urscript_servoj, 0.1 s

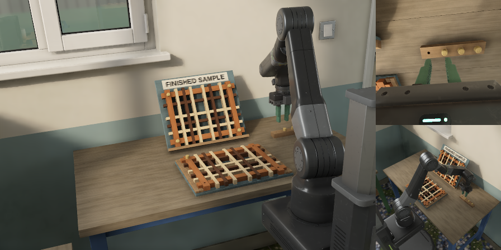R joints 13 43 75 0 62 -13, 581 -186 881, 0 0 -100, 0 -100 0, 27. Torso joints 389. Base. Camera -788 621 1481, 90 -25 -36, -29 -95 -6
servoj([0.2242, 0.7461, 1.3158, 0.0018, 1.0835, -0.2258])
rq_move(192)
set_torso([0.389])
set_base([0.000, 0.000, 0.0000])

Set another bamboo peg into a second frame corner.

servoj([0.2496, 0.7641, 1.2858, -0.0041, 1.0929, -0.2481])
set_base([0.000, 0.000, 0.0002])
